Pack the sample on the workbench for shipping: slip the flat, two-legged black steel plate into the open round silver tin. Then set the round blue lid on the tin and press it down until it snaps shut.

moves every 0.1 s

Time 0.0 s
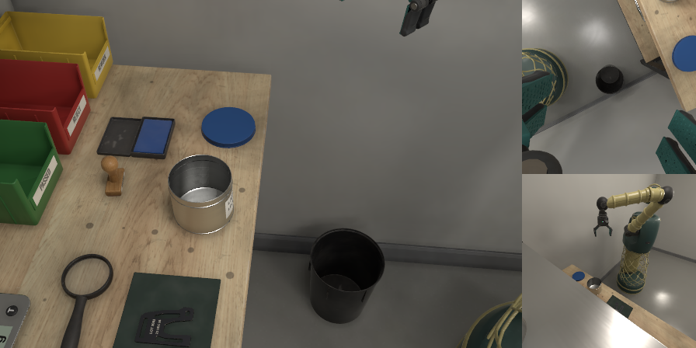C549 R546600421500600500436500577112e628528333

hold
R495506499498499501500
R487515498496499503500
R478525494493499505500
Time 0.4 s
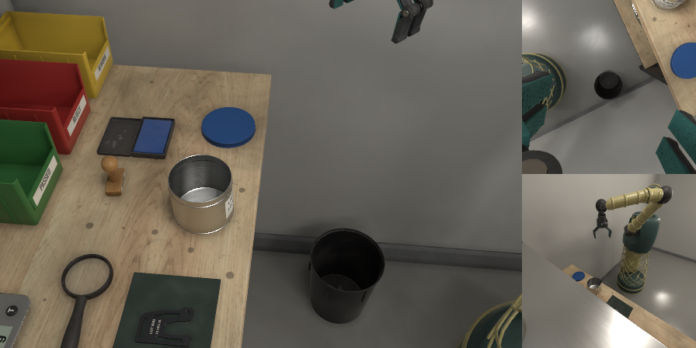C549 R542604420497600496435501576112e626528335

R471532487490498507500
R469533480489498509500
R470531473489499510500e491495514
R472529468489500511500
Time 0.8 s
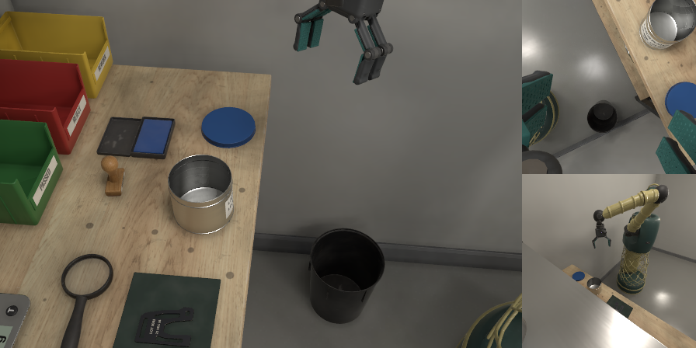C549 R528618410485597480433505574112e619527341

R473527465489502512488
R474526462490504513500
R475525460492506514480
R477522460494508515500
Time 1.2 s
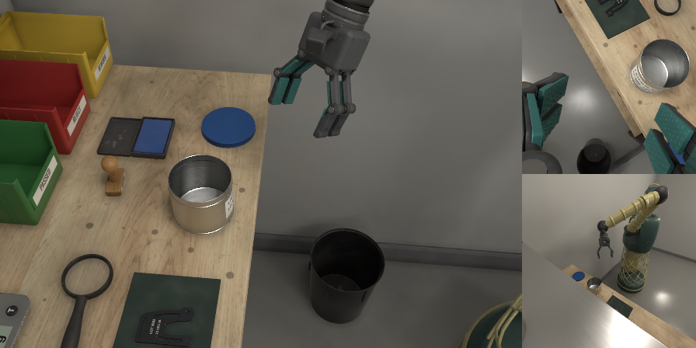C549 R516630394465589469437502578087e618528341

R478520459495509515485
R479520459496511514500
R479519460497513514485e512506484
R479519459497513513500e512494500
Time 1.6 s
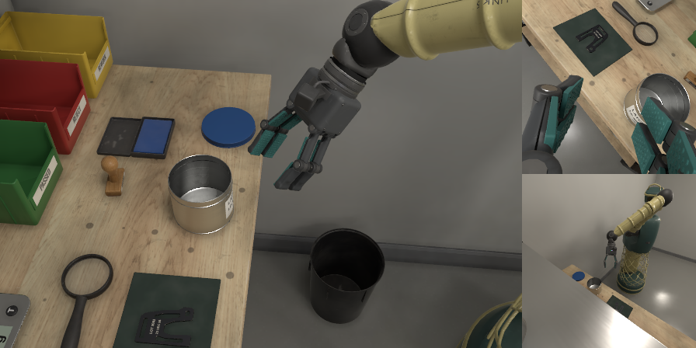C549 R506639376443578473452495587063e622532332

R480518459497514512485e510491506
R480518459498515510500e506495502
R480518457498515508485e501502495
R480519455498515505500e497507492
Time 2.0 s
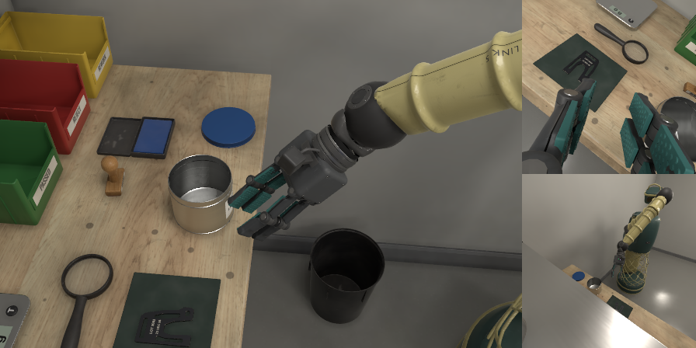C549 R497647358429569484473493596037e623530334

R480520456498515503488e496515484
R479520458497515501500e494522478
R478521458497514499500e490523480
R476523460497513498500e483521489
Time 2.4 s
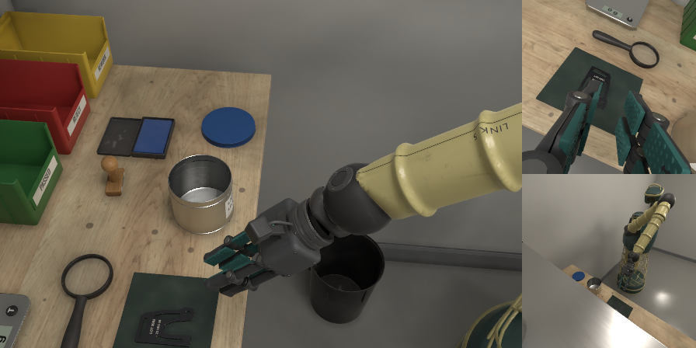C549 R487657340427568498494497600027e620538327

R474525464497513498500e475520497
R475525473498511498500
R479522483499507498500
R487514492499503499500
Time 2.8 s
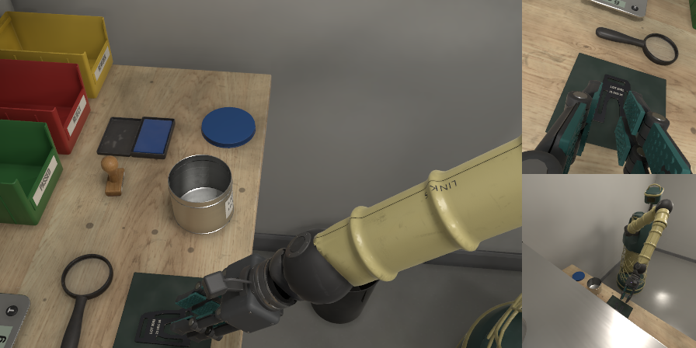C549 R477667329430571506509500600027e608546327

R495505498
hold
hold
R500501499
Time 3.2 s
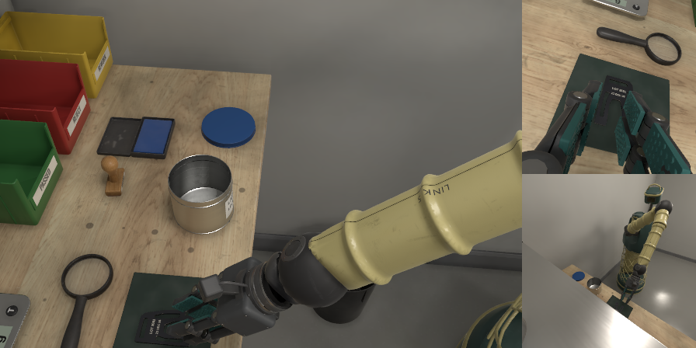C549 R476668329430571506509500600027e607547327

R496507500
R493513501
R490520502
R488523502
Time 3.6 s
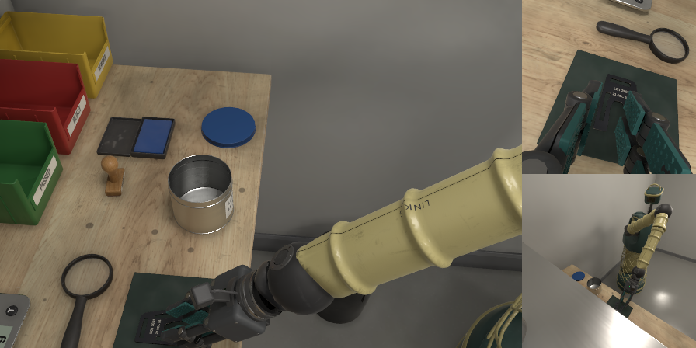C549 R473675330430571506509500600027e603552325

R490519501
R494512500
R497507501
R498504500
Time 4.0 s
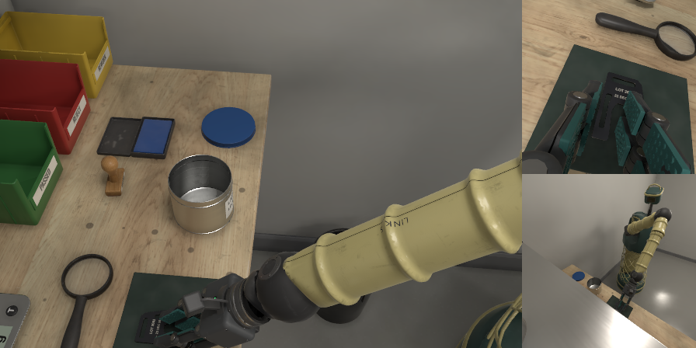C549 R470680330430571506509500600027e599558323

R499503500
hold
R499501500500500500490
R499501500500500500490
